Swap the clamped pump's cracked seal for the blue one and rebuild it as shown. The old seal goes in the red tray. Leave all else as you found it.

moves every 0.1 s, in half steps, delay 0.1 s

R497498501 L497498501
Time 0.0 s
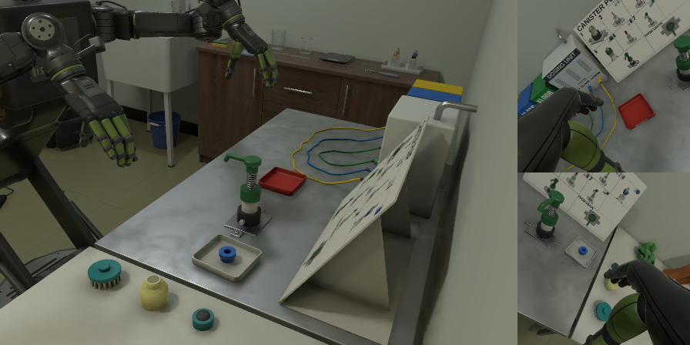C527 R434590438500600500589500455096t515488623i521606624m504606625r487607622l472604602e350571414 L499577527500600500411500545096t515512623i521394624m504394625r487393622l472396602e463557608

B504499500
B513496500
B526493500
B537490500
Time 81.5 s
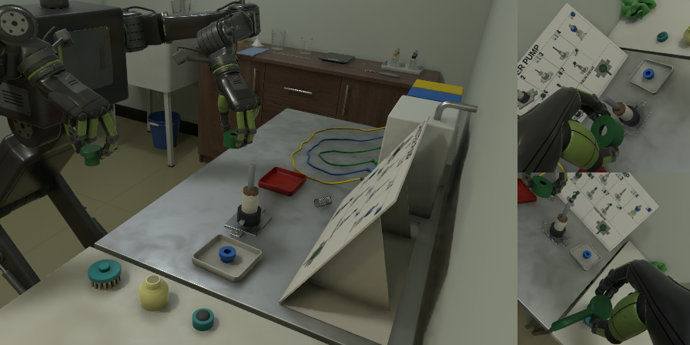C527 R431585428499600500598501479031t515523624i524567626m506569625r490543556l478542551e352563387 L491598479501600500438500578038t515478624i524425625m505426625r490457556l478458551e493548575

L486556523
L494560511
L499564504
L497564501i498513497
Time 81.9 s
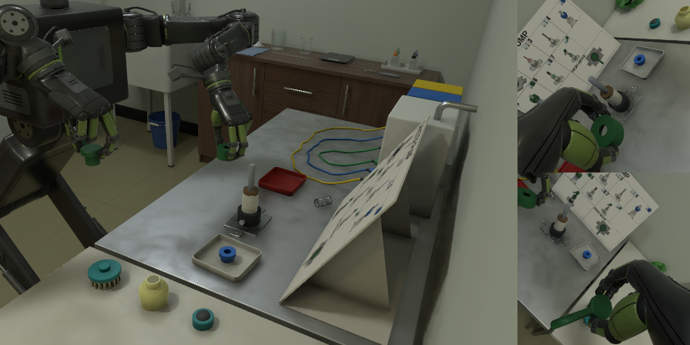C527 R431585428499600500598501479031t516523624i524568626m506569625r490543556l478542551e352563387 L488611483500600500438500578038t515478624i524425625m505426625r490457556l478458551e493556577

L497564501e501532496
L499562502e500530494
L499558504e499528496
L498552506e498530499
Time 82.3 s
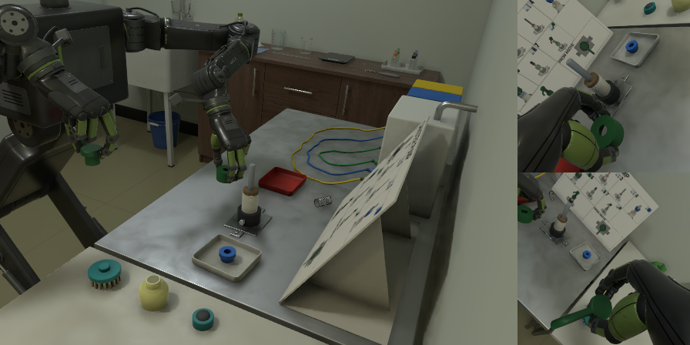C527 R431585428499600500598501479031t516523624i524568626m506569625r490543556l478542551e352563387 L488626483500600500438500578038t515478624i524425625m505426625r490457556l478458551e493563576

L499540504
L497532503
L497516501
hold
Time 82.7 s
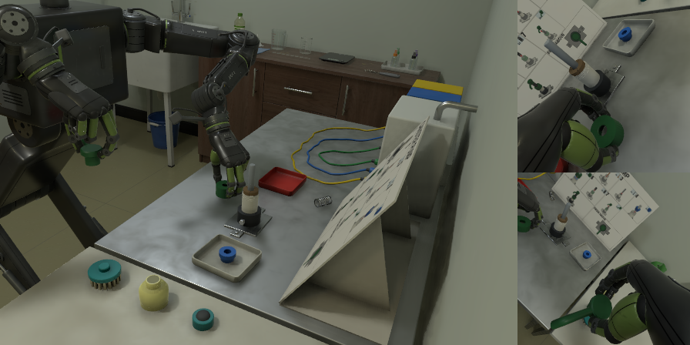C527 R431585428499600500598501479031t516523624i524568626m506569625r490543556l478542551e352563387 L488634484500600501438500578038t515478624i524425625m505426625r490457556l478458551e492568576

hold
hold
L499500502500502500500
L499504502
L499506502
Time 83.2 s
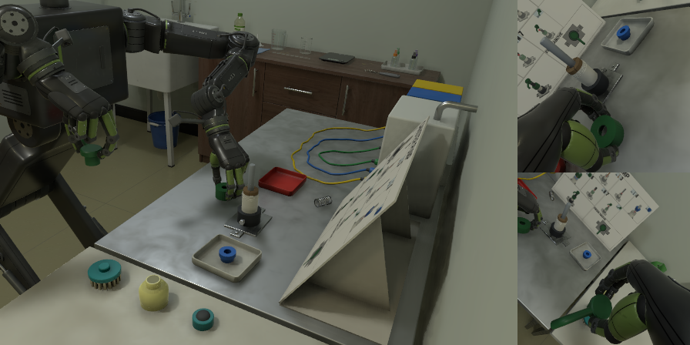C527 R431585428499600500598501479031t516523624i524568626m506569625r490543556l478542551e352563387 L488635484500600501439500579038t515478624i524425625m505426625r490457556l478458551e492568576

L497506501
hold
hold
L499498502498500499500
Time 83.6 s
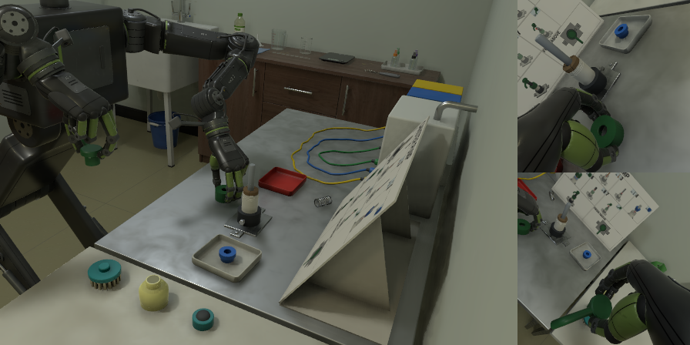C527 R431585428499600500598501479031t516523624i524568626m506569625r490543556l478542551e352563387 L488636484500600501439500579038t515478624i524425625m505426625r490457556l478458551e492569576

hold
hold
Lt501480495i499509498m501508498
Lt500493499i500503500m500503500
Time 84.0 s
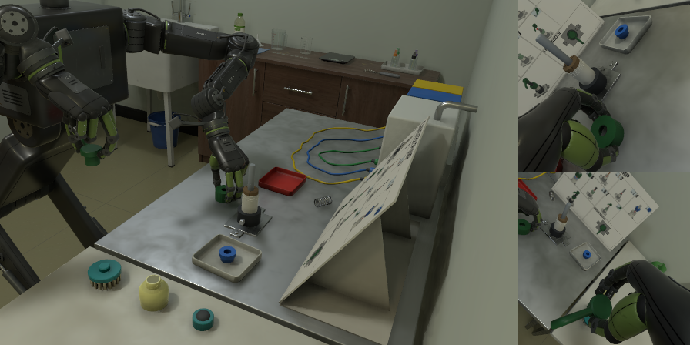C527 R431585428499600500598501479031t516523624i524568626m506569625r490543556l478542551e352563387 L488636484500600500439500579038t515478624i524425625m505426625r490457556l478458551e492569576

Lt500501500i500499500m500499500
Lt500503500i500497500m499497500
Lt500505500i500495500m500495500
Lt500511500i500490500m500491500r500500503l500502504
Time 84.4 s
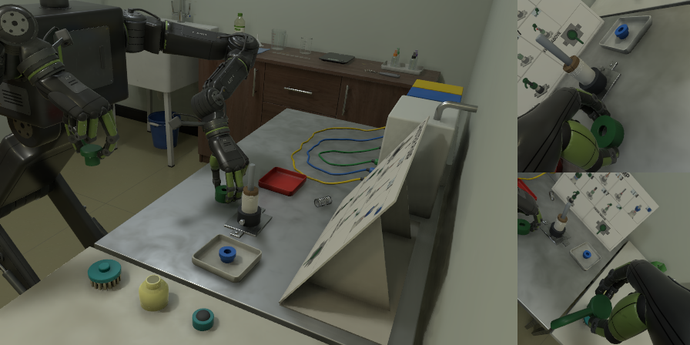C527 R431585428499600500598501479031t516523624i524568626m506569625r490543556l478542551e352563387 L488636484500600500439500579043t515481624i524423625m505424626r490457556l478458551e492569576

Lt500508500i500495500m501495500r500501504l500501503
Li500499500r500502507l501502506
Lt501500500r500501504l501500503
Lr500499503l500500503
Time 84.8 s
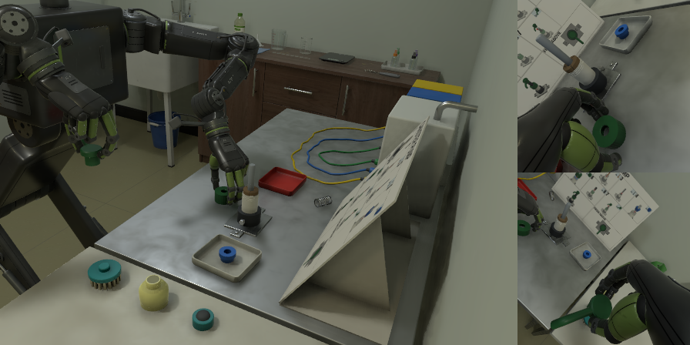C527 R431585428499600500598501479031t516523624i524568626m506569625r490543556l478542551e352563387 L488636484500600500439500579057t514489624i524417625m506417626r490459562l478460556e492569576

Lr500500502l500500502
Rt500518495m500492497 Lr500500502
hold
L499496502r500500501l501500501
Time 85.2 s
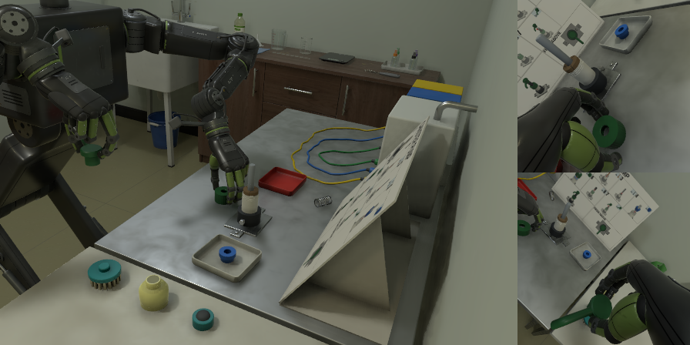C527 R431585428499600500598501479031t515523624i524567626m507569625r490543556l478542551e352563387 L488636484500600500439500579056t515489625i524418625m506417626r490459564l478461558e492569576

L499484502r500501501
L497470501
L497454501r500501501l500500501
L497440501
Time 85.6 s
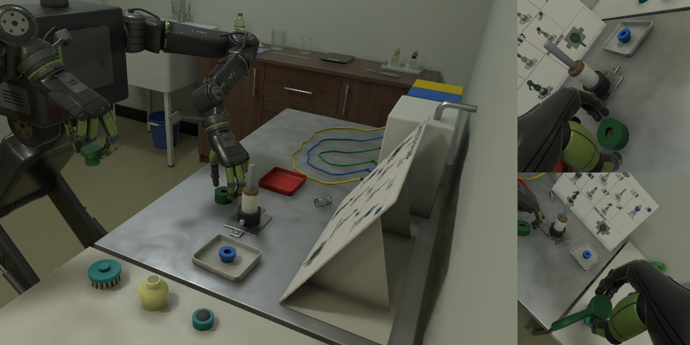C527 R431585428499600500598501479031t515523624i524567626m507569625r490543556l478542551e352563387 L488630483500600500439500579056t515489625i524418625m506417626r490460566l479461559e493566576

Rt502518496 L499430502e502458505
L501426503e502452505
L503426503e499452504
L504426501t500495500i500505500m500505500
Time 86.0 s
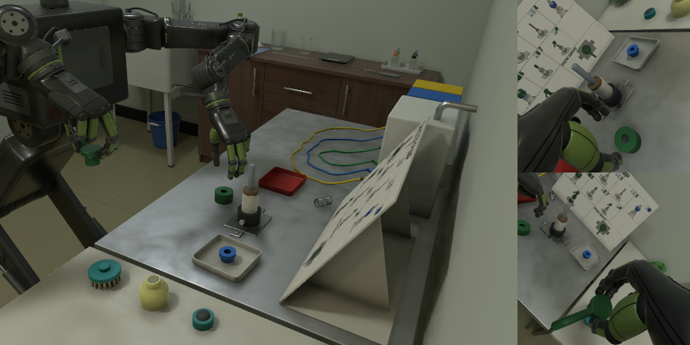C527 R431585428499600500598501479031t515523624i524567626m507569625r490543556l478542551e352563387 L488615484500600500439501579056t515489625i524418625m506418626r490460566l478461560e493556578

L505426498
L507428492t500499500i500501500m500501500
L514438479t500492499i499503500m500504499r500500499l501500499
L522448467t499500500i500501500m500501500r501500500l501500500
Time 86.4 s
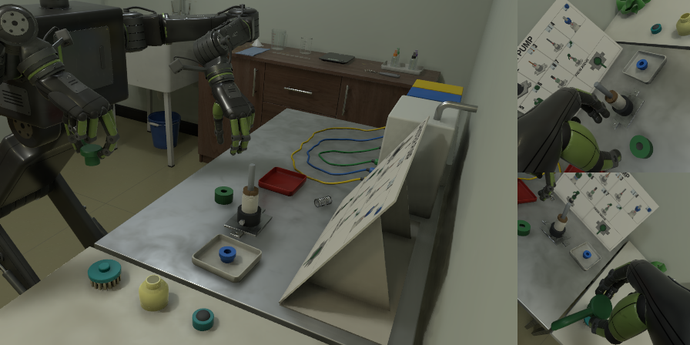C527 R431585428499600500598501479031t515523624i524567626m507569625r490543556l478542551e352563387 L491598480500600500439500579045t515482624i523422626m506423625r490460566l479461559e492549576

L530462455t500494499i500504499m500505499r500500499l500500499
L535478449t500502500i501500500m500499500r500500501l500500501
L536490445i500499500m500499500e504492446
L536500445
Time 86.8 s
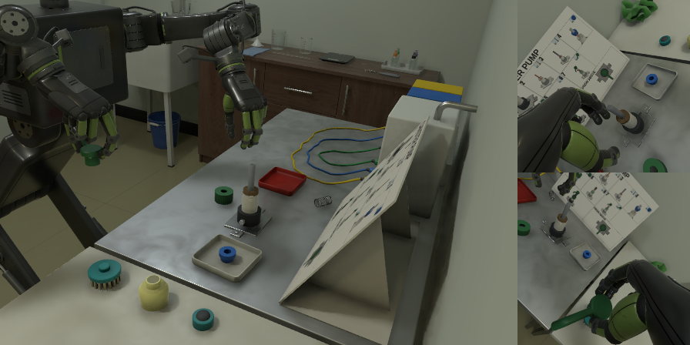C527 R431585428499600500598501479031t515523624i524567626m507569625r490543556l478542551e352563387 L498595469500600500439500579044t515482624i524423625m506423625r490460566l479461560e493546566

L534512450
L526530460
L514548477
Rt503518495i498490497 L504564495
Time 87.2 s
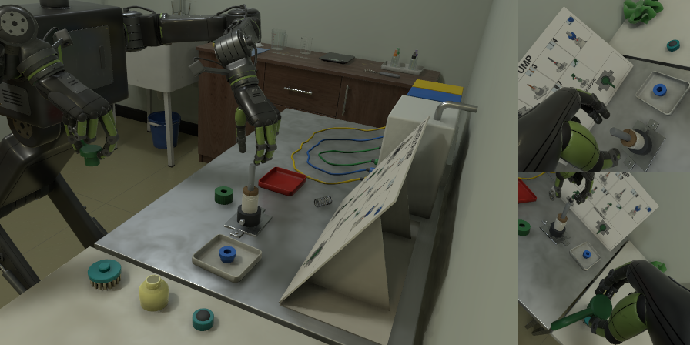C527 R431585428499600500598501479031t515523624i524567626m507569625r490543556l478542551e352563387 L503601460500600500439500579046t515483624i524423625m506423625r490460566l479461560e494550557

L499566504
L499560504e501530496
L499548502e500520494
L499534502
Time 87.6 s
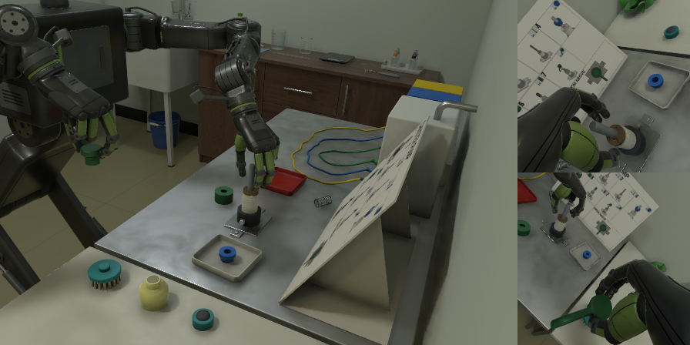C527 R431585428499600500598501479031t516523624i524567625m507569625r490543556l478542551e352563387 L503615460500600500439500579046t515483624i524423625m506423625r490460566l479461560e494557556

L499516504
hold
hold
L500502500t500499500
L503506499t500494500i500503500m500503500r500500499l500500499
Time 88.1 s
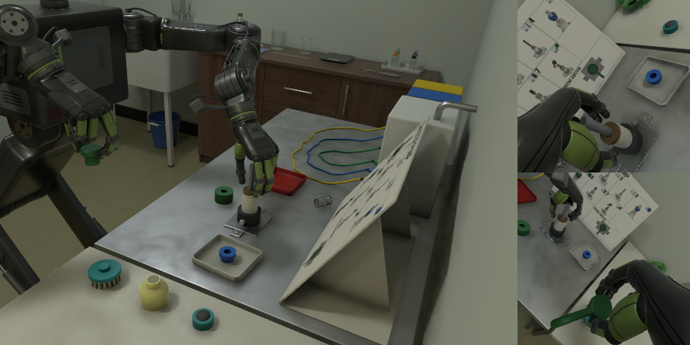C527 R431585428499600500598501479031t516523624i524567625m507569625r490543556l478542551e352563387 L503617460500600500439500579046t515483624i524423625m506423625r490460566l479461560e494558556

L503506499t500499500i500501500m500501500
L502506501t500493499i500504499m500504499
Lt500502500i500501500m501500500
Rt501518496 Lm500499500
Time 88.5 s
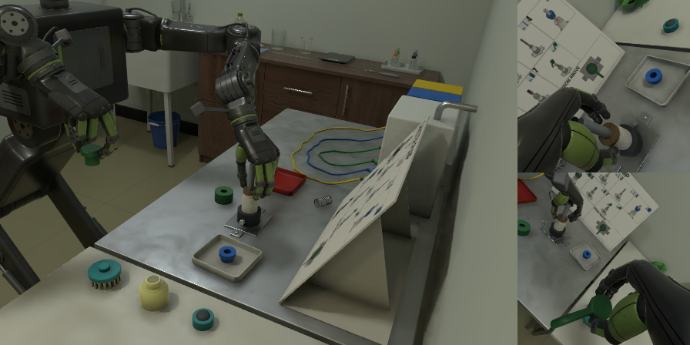C527 R431585428499600500598501479031t516523624i524567625m507569625r490543556l478542551e352563387 L504619459500600500439500579038t515478624i524426625m506426625r490460566l479461559e494559556

Lm500499501r500500501
hold
Lt500495500i500505500m500505500
Lt500495500m500506500
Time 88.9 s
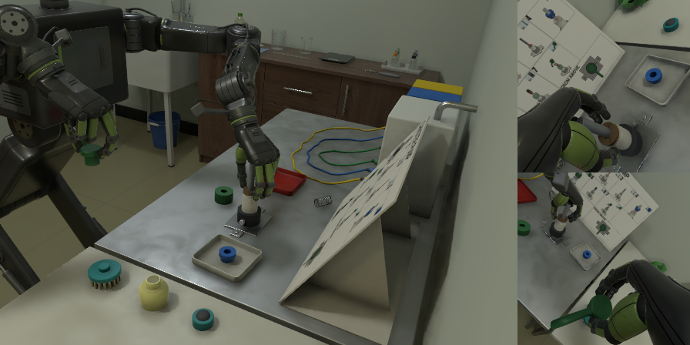C527 R431585428499600500598501479031t516523624i524567625m507569624r490543556l478542551e352563387 L504619459500600500439500579042t515482624i524425625m506425626r490460566l479461559e494559556

Lt500495500i500505500m500506500
L499498502t500496500i500505500m500505500
Li500505500m500506500
Lt500501500i500505500m500506500
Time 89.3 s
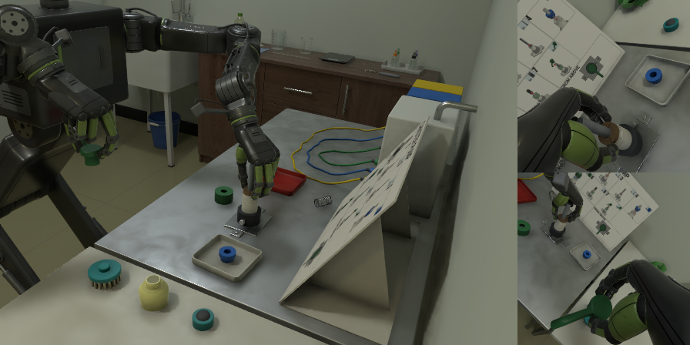C527 R431585428499600500598501479031t516523624i524567625m507569624r490543556l478542551e352563387 L504619459500600500439500579030t515477624i524432625m506432626r490460566l479461559e494559555

L499498502t500496499i500502499m500502499r500500499
Lt501486497i499505498m500505497r500500497l500500498
Lt502477494i499508498m499508496
Lt502476493i498510497m499510496r500500497l501500497
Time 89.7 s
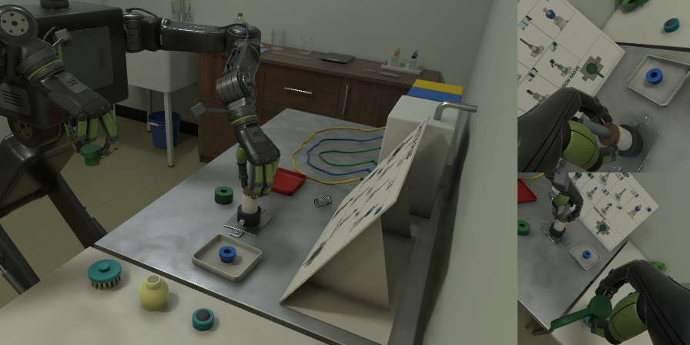C527 R431585428499600500598501479031t516523624i524567625m507569624r490543556l478542551e352563387 L504619459500600500439500579027t515476624i524434625m506434625r490460565l478461558e494559555

Li498511497r500500497
Li498512497m500511496r500500497l501499498
Lr500500497l500499498
Lr500500497l500500498
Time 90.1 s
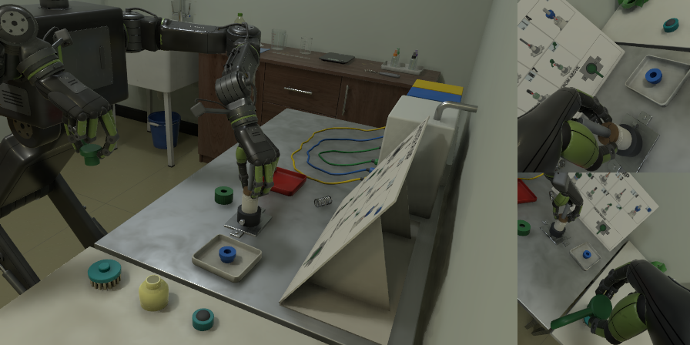C527 R431585428499600500598501479031t516523624i524567625m507569624r490543556l478542551e352563387 L504619459500600500439500579026t515474624i524433625m506435625r490460561l479460555e494559555

Ll500500498
Lr500499497l500499498
hold
L499496502
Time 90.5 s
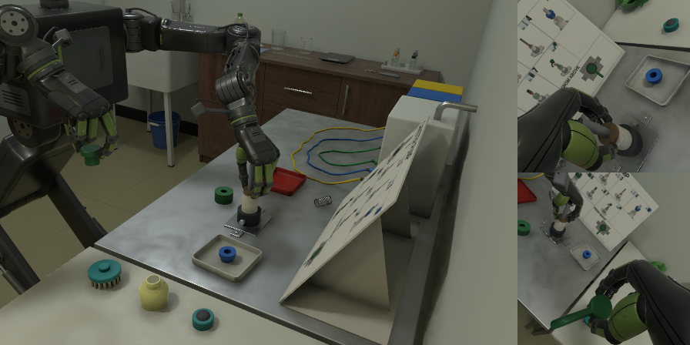C527 R431585428499600500598501479031t516523624i524567625m507569624r490543556l478542551e352563387 L504619459500600500439500579025t515474624i524434625m506435625r490459557l478459552e494559555

L501492503r500499499l500499498
Rt500519496i499491498 L499490502
L499488504
L499486504m500510496r499498499
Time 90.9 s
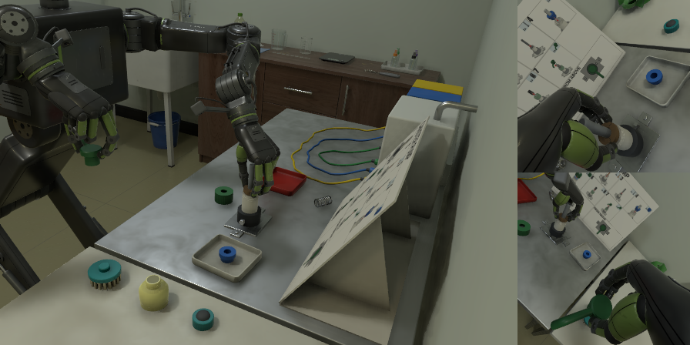C527 R431585428499600500598501479031t515523624i524567626m507569625r490543556l478542551e352563387 L504617459500600500439500579026t515474624i524434625m506435625r490458556l478458551e494558556

L499484502
L499484502
L499486502
L499490502
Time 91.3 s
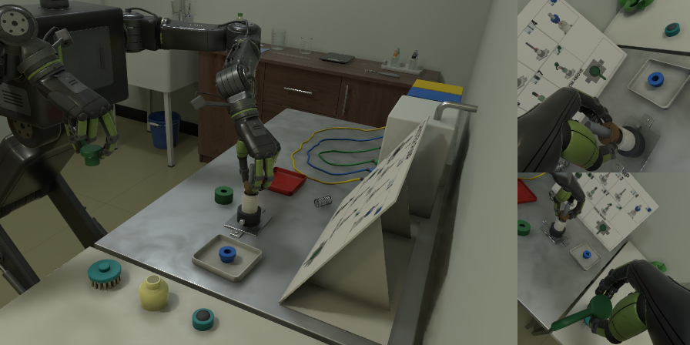C527 R431585428499600500598501479031t515523624i524567626m507569625r490543556l478542551e352563387 L504614459500600500439500579026t515474624i524434625m506434625r490457556l478458550e494557556

L499492502
hold
hold
hold
L499494504
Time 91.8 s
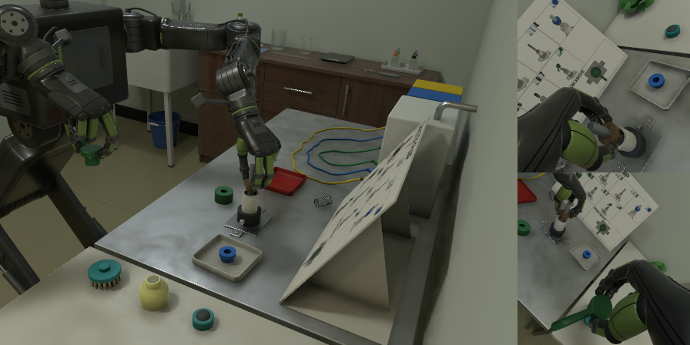C527 R431585428499600500598501479031t515523624i524567626m507569625r490543556l478542551e352563387 L504614459500600500439500579026t515474624i524434625m506434625r490457556l478458550e494557556

Rt502518496 L496488505
L496480505
L497476503
L497474503
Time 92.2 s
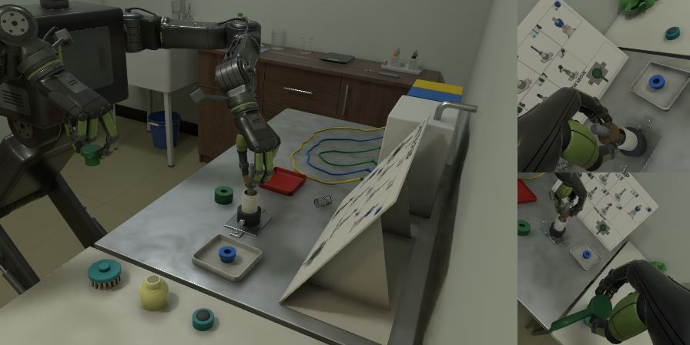C527 R431585428499600500598501479031t515523625i524567626m507569625r490543556l478542551e352563387 L504610460500600500439500579026t515474624i524434625m506434625r490457556l478458550e494555556

L499474504
L499472504
L499472502e499482497
L499470502e498478499
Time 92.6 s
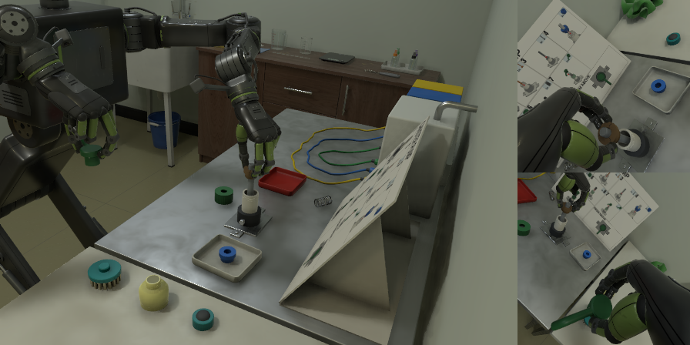C527 R431585428499600500598501479031t515523625i524567626m507569625r490543556l478542551e352563387 L504605460500600500439500579026t515474624i524434625m506434625r490457556l478458550e494552557

L499470502
L499472502
Rt503519496 L499472502
L501474503
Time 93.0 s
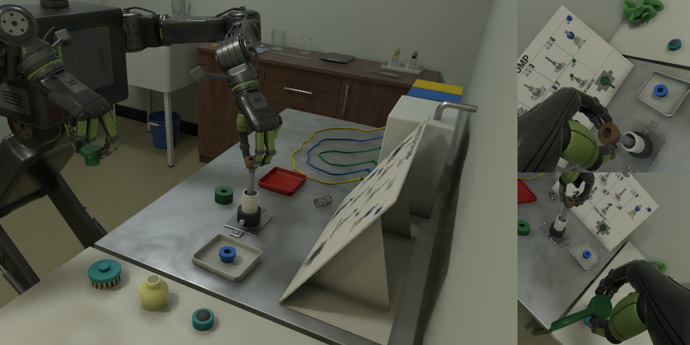C527 R431585428499600500598501479031t515523625i524567626m507569625r490543556l478542551e352563387 L504599460500600500439500579026t515474624i524434625m506434625r490457556l478458550e493549557

L501476503
L499480502
L499484502
L499490504
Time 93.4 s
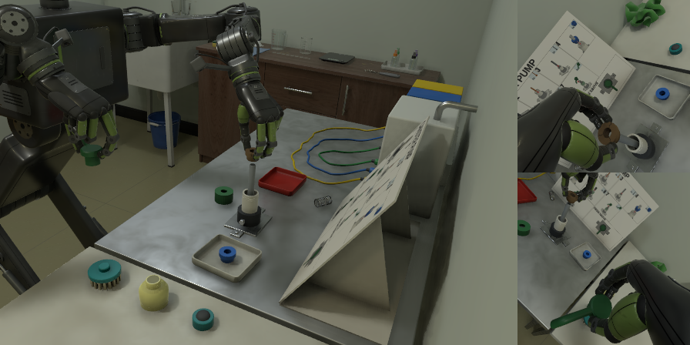C527 R431585428499600500598501479030t516523625i524568626m507569625r490543556l478542551e352563387 L504595460500600500439500579026t515474624i524434625m506434625r490457556l478458550e493547556

hold
hold
hold
L507498515
L515498531
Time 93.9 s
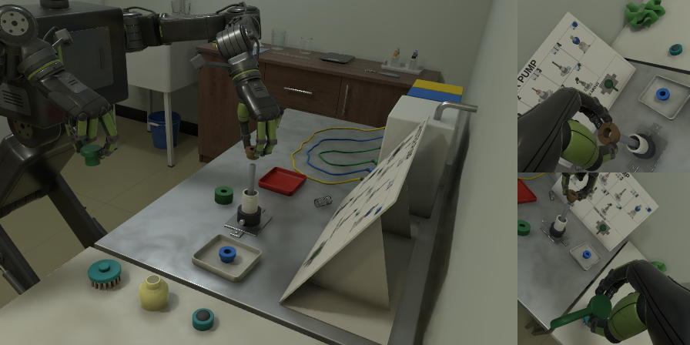C527 R431585428499600500598501479030t516523625i524568626m507569625r490543556l478542551e352563387 L504594460500600500439500579026t515474624i524434625m506434625r490457556l478458550e493547558

L520498547
Rt501518495 L522500558
L526508564e497506556
L530518565e496508556
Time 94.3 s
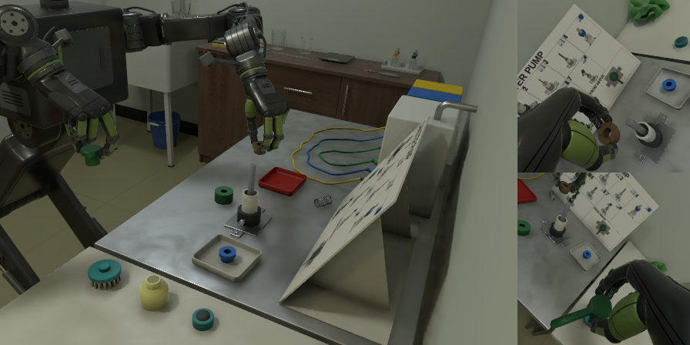C527 R431585428499600500598501479030t516523625i524568626m507569625r490543556l478542551e352563387 L509595470500600500439500579026t515474624i524434625m506434625r490457556l478458550e493548569

L531526564i498513496m500509497e494514555
L526534564
L525536564
L525534562
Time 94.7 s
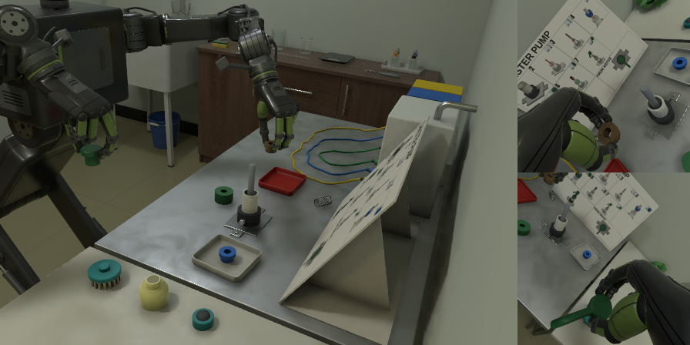C527 R431585428499600500598501479030t516523624i524568626m507569625r490543556l478542551e352563387 L516602484500600500439500579026t515474624i524434625m506434625r490457556l478458550e492552582

L526534564
L526536564
L525538562
L521544560e484514541
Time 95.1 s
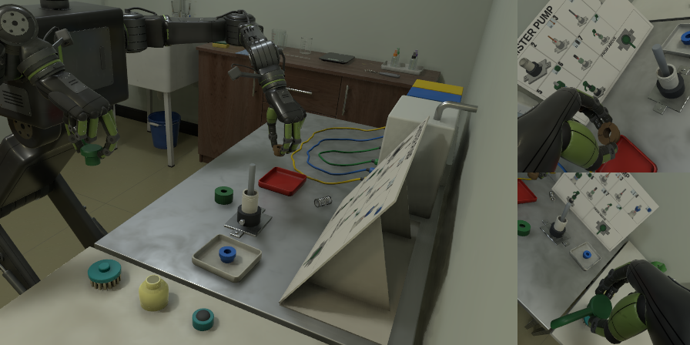C527 R431585428499600500598501479030t516523624i524568626m507569625r490543556l478542551e352563387 L522610498500600500439500579026t515474624i524434625m506434625r490457556l478458550e488557593

L518554553
L516560539
L509564524
L501560509
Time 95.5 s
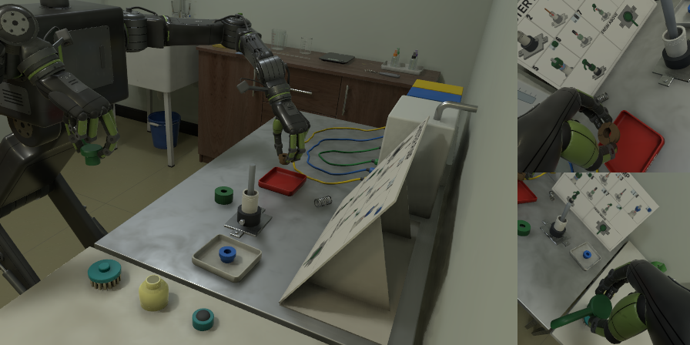C527 R431585428499600500598501479030t516523624i524568626m507569625r490543556l478542551e352563387 L527623508500600500439500579026t515474624i524434625m506434625r490457556l478458550e486562598

L497548501
L497534501
L497520501500500500500
L497512501
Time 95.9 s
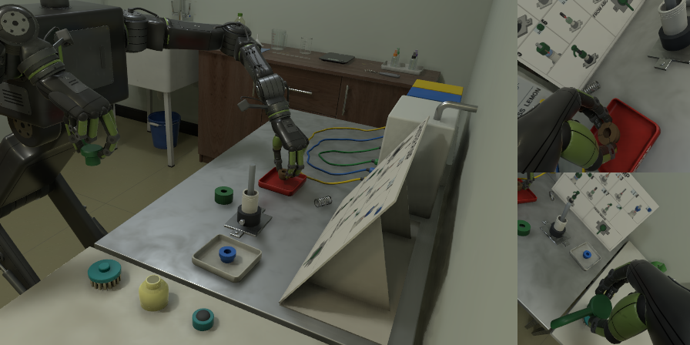C527 R431585428499600500598501479030t516523624i524568626m507569625r490543556l478542551e352563387 L526633508500600500439500579026t515474624i524434625m506434625r490457556l478458550e486565597

L498506499
L497504501
hold
hold
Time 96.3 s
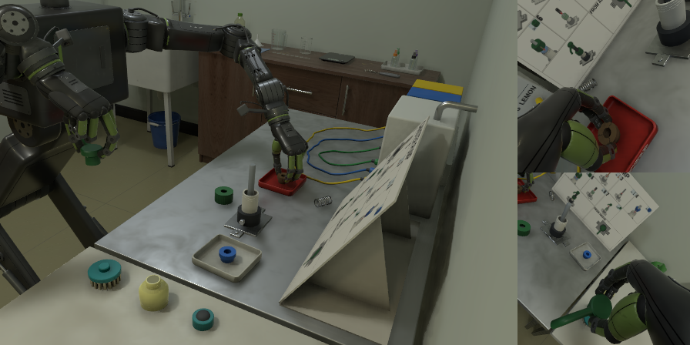C527 R431585428499600500598501479030t516523624i524568626m507569625r490543556l478542551e352563387 L526634508500600500439500579026t515474624i524434625m506434625r490457556l478458550e486566597

Rt500518495m500493498
Lt504478494
hold
hold
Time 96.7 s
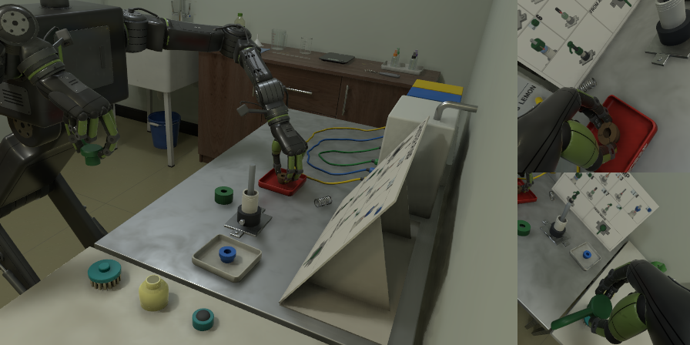C527 R431585428499600500598501479031t515523624i524568626m507570625r490543556l478542551e352563387 L526634508500600500439500579026t515474624i524434625m506434625r490457556l478458550e486566597

L498498499
hold
hold
hold
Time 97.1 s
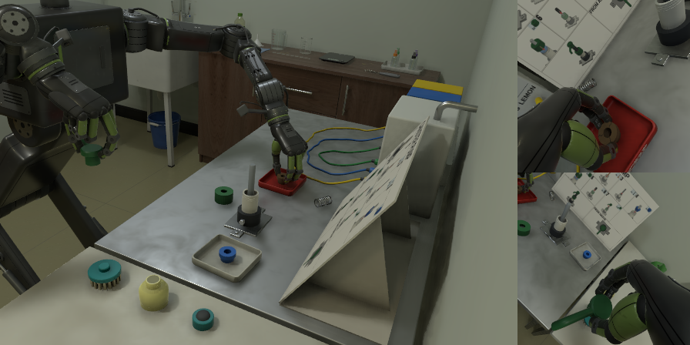C527 R431585428499600500598501479031t515523624i524568626m507570625r490543556l478542551e352563387 L526634508500600500439500579026t516475624i524434625m506434625r490457556l478458550e486566597

L498500499
Lt501478494
hold
L499498502
hold
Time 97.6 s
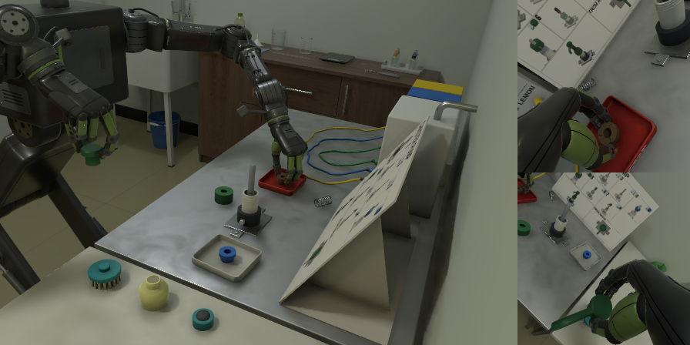C527 R431585428499600500598501479031t515523624i524568626m507570625r490543556l478542551e352563387 L526635508500600500439500579026t515475624i524434625m506434625r490457556l478458550e486566596

hold
Rt502518496 Lt501489497i499507498m500505498
Lt501500500i500500501m500501500
Lt500502500i500498500m500498500
Lt500504500i500496500m500496500
Lt500508500i500490500m500489500r500501502l500501501
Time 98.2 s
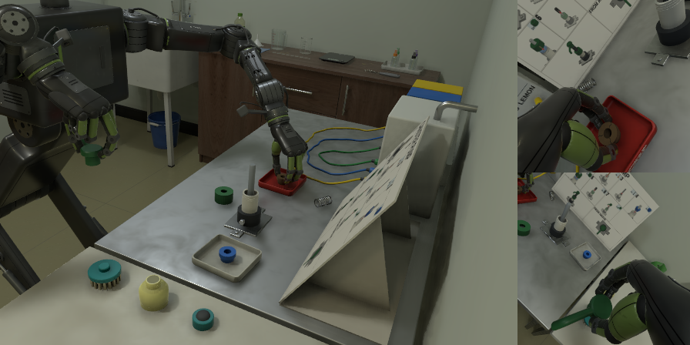C527 R431585428499600500598501479031t515523624i524568626m507570625r490543556l478542551e352563387 L526635508500600500439500579031t515478624i524431626m506432625r490457556l478458550e486566597

Li500491500m500490500r501503503l501502505
Lt500503500i500495500m500494500r500501505l500502504
L497498501r500501503l501502506
Lr500499505
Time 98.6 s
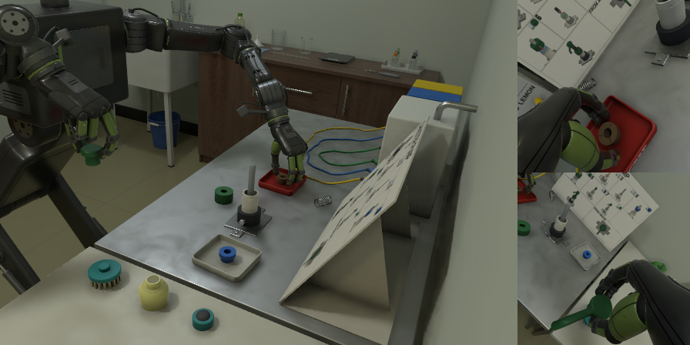C527 R431585428499600500598501479031t515523624i524568626m507570625r490543556l478542551e352563387 L526635508500600500439500579045t515483624i524423626m506423626r490459560l478460555e486566597

Ll501500504
Rt503518496m499492498 Ll500500502
Lr500500502
Ll500500501
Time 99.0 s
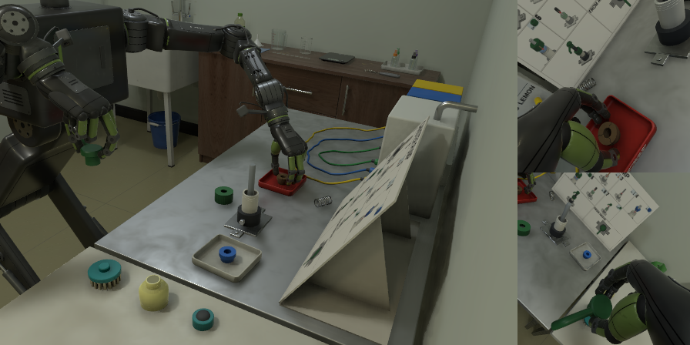C527 R431585428499600500598501479031t516523624i524568626m506569625r490543556l478542551e352563387 L526635508500600500439500579045t515483624i524423626m506423626r490458564l479461559e486566597

Lr500501501
Lr500501501
L500488500t500501500i500499500
L500470500
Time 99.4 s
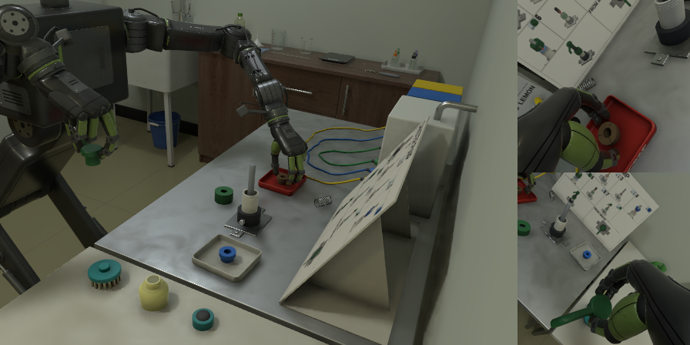C527 R431585428499600500598501479030t516523624i524568626m506569625r490543556l478542551e352563387 L526635508500600500439500579045t515483624i524423626m506423626r490459566l479461560e486566597

L498448499e501474503
L496430499
L494416494
L489412483
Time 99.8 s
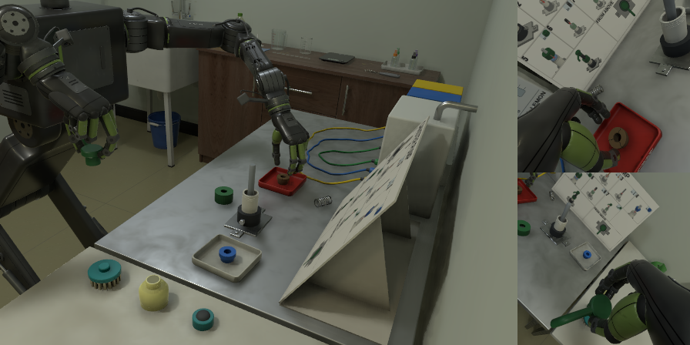C527 R431585428499600500598501479030t516523624i524568626m506569625r490543556l478542551e352563387 L526622507500600500439500579046t515484624i524423626m506423626r490460566l479461560e486560598

L485414465
L478424446
Rt500518495i498490497 L475436432e521464446
L470446426
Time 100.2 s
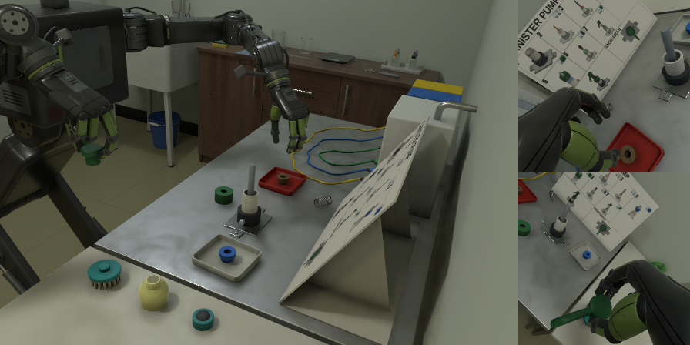C527 R431585428499600500598501479030t516523624i524568626m506569625r490543556l478542551e352564387 L522605498500600500439500579046t515484624i524423626m506423626r490460566l479461560e489553590

L469452426
L469454424
L468460421
L467468417
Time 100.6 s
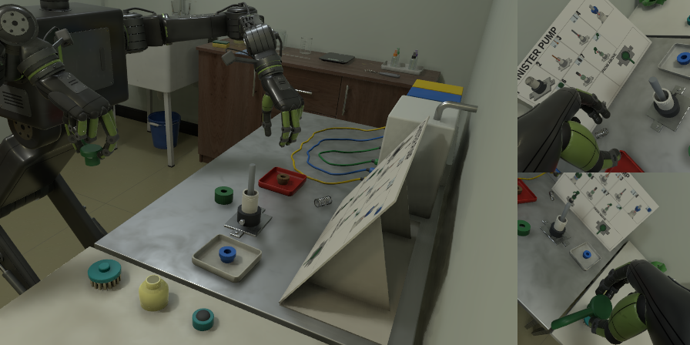C527 R431585428499600500598501479030t515523624i524567625m506569625r490543556l478542551e352564387 L515595481500600500439500579046t515484624i524423626m506423626r490460566l479461560e492548575

L467478412e507478413
L467486410
L466492410
L465496412
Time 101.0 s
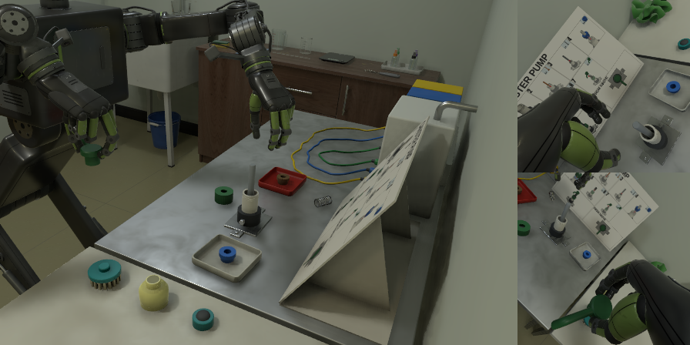C527 R431585428499600500598501479030t515523624i524567625m506569625r490543556l478542551e352563387 L508591461500600500439500579046t515484624i524423626m506423626r490460566l479461560e493545555

L464500414
L466512416e482504411
L469528419e478510416
L473542425e477524420
